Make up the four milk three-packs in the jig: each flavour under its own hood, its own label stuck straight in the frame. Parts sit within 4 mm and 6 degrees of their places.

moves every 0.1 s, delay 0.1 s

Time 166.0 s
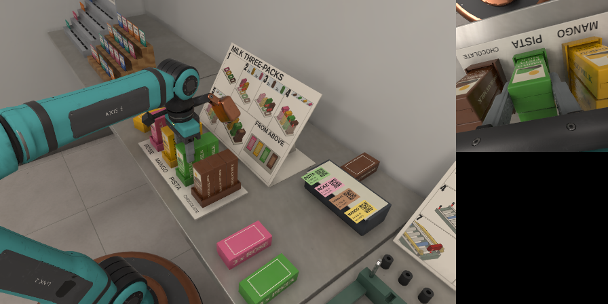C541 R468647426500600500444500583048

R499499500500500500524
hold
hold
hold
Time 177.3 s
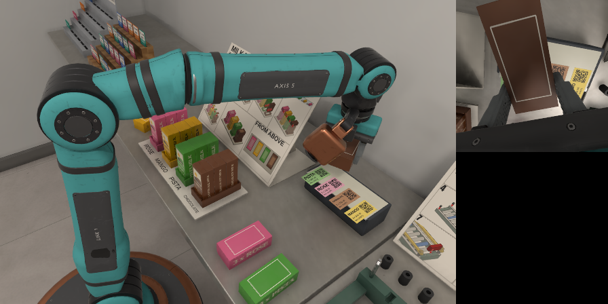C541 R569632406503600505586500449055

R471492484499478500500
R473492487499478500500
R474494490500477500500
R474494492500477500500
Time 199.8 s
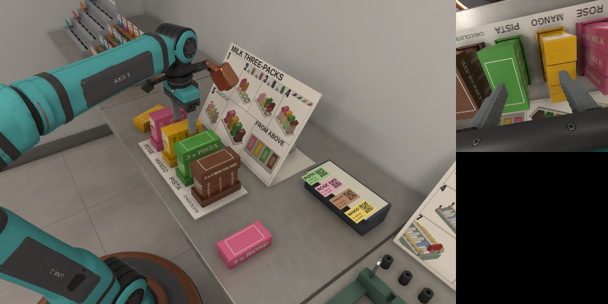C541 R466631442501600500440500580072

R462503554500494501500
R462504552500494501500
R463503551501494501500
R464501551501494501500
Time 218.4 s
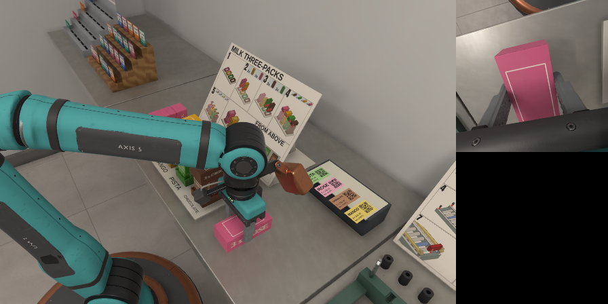C541 R504649367500600500446500584055

R492440513
R487445521
R480459535
R474474546
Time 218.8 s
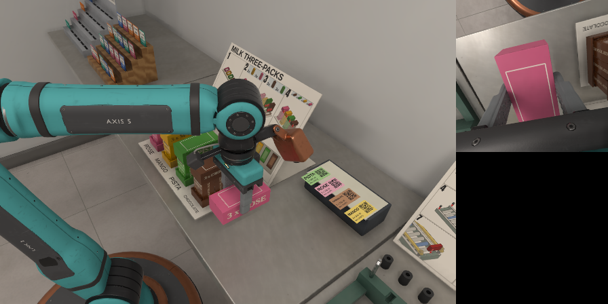C541 R502630372500600499446500584055

R471489553
R470497555
R469500556
R469501556
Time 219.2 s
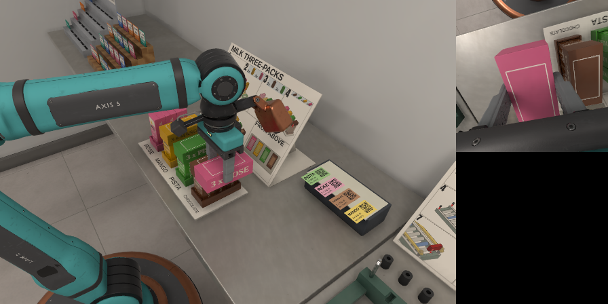C541 R492626389500600499446501584055

R469500556502499500500
R469500556
R468500556
R468501556
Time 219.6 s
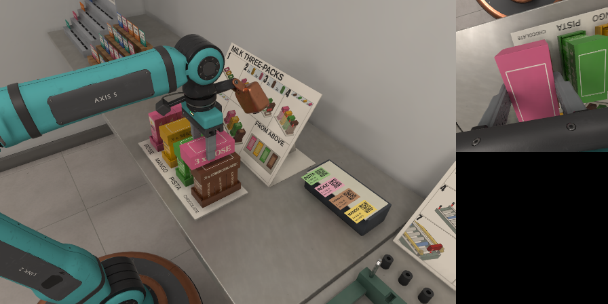C541 R482626408500600499445501584055

R468502556
R468501557
R468501557
R468501556
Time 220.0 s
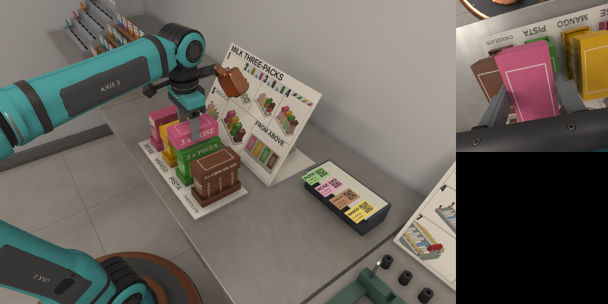C541 R472626426501600500445501583055

R469501556
R470502556500499501500
R471501556
R472501554
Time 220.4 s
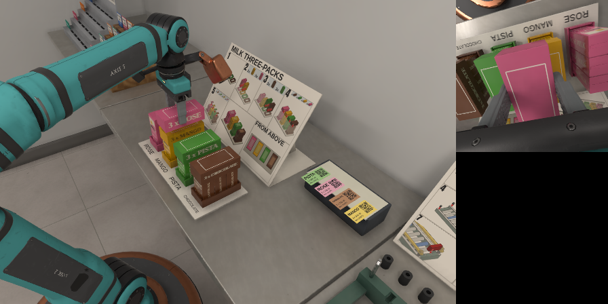C541 R461626445501600499445501583055

R474500550
R475499545
R478500540
R480503535
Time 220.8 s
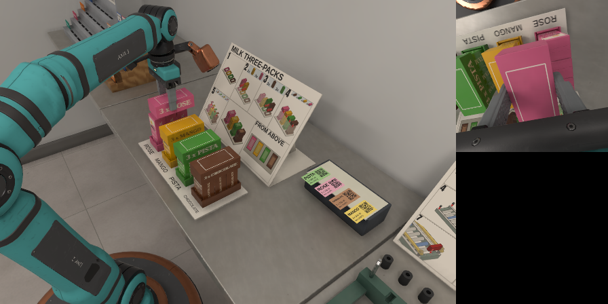C541 R453626461500600499444501583055

R486510526
R490516516
R495518506
R497516501
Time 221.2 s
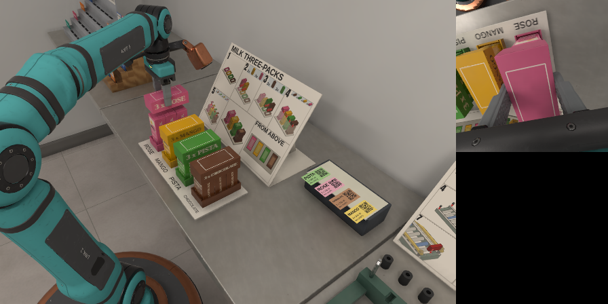C541 R448630470500600499444501583055

R499510500
hold
hold
hold
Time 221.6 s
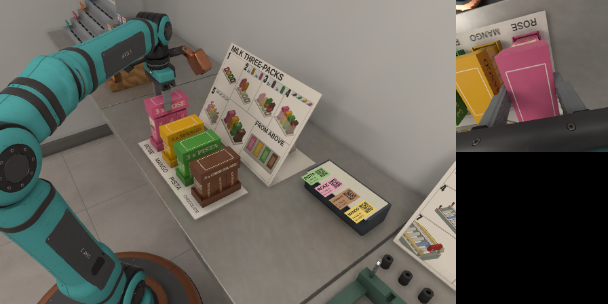C541 R448633470500600500444500583055

hold
R499501498
R499504498
R500506498
R500506499
R500506499
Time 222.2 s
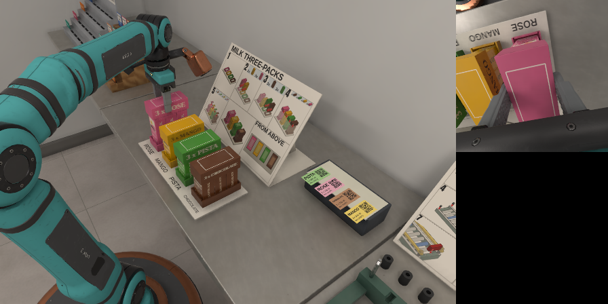C541 R448635470500600500444500583055

R499506499
R500506498
R500507499
R500507499
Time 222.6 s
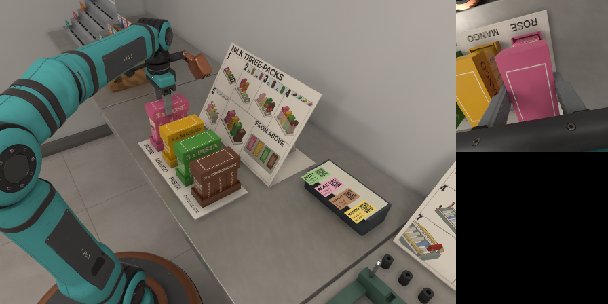C541 R448637470500600499444500583055

R499506499
R499506499
R499506499
R499506499
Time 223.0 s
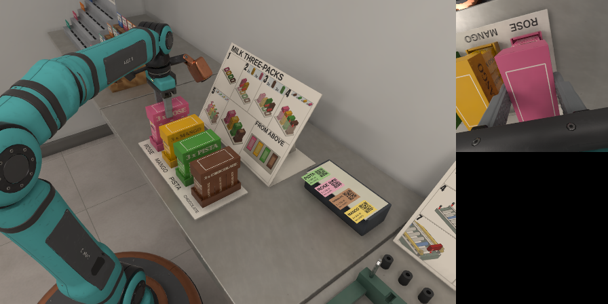C541 R448640470500600500444500583055

R499506499
R499506499
R499506499
R500506499
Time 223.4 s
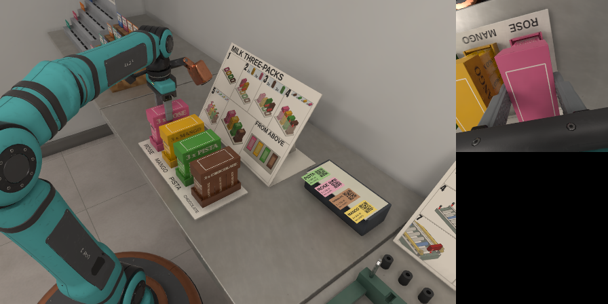C541 R448642470500600499444500583055

R500506499
hold
R499502499
hold
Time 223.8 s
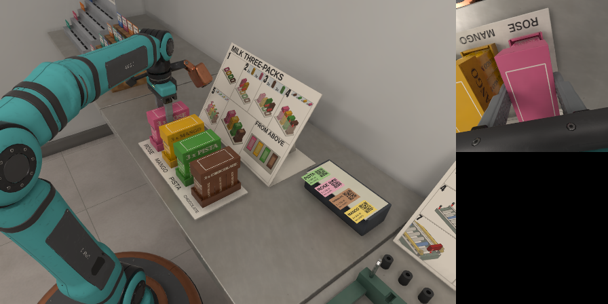C541 R448644470500600500444500583055

hold
R499499499
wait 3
R500499499500500500515
R500499499500500500513
hold
hold
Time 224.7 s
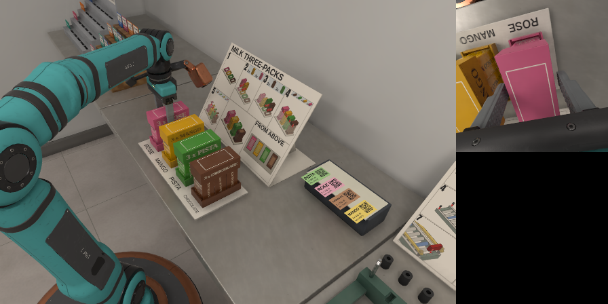C541 R448644470500600500444500583068

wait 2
R499496499
R499490499
R499481499
R499472499
R503467495
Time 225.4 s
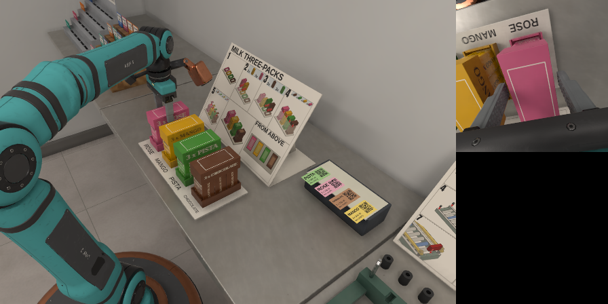C541 R448642470500600499444500583068

R512467486
R522473476
R532483465
R538493459
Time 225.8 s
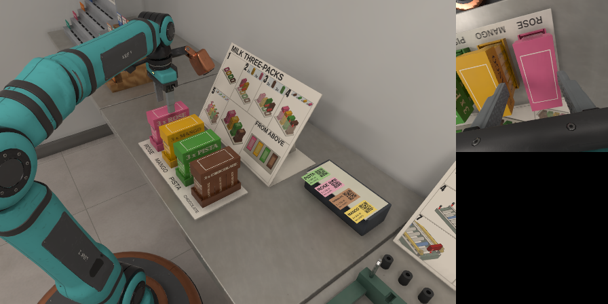C541 R451631467500600500444500583068

R542499456
R543500455500500499500
R544501455
R544500455
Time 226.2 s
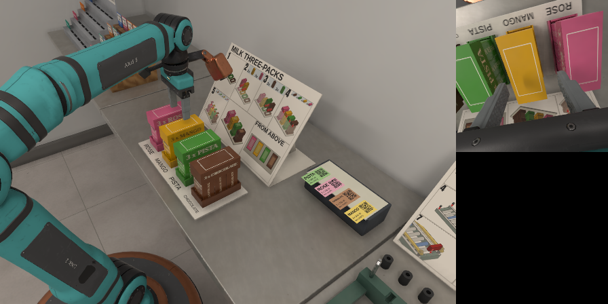C541 R465630453499600500444499583068

R545501455
R545501455
R545500454
R544499453
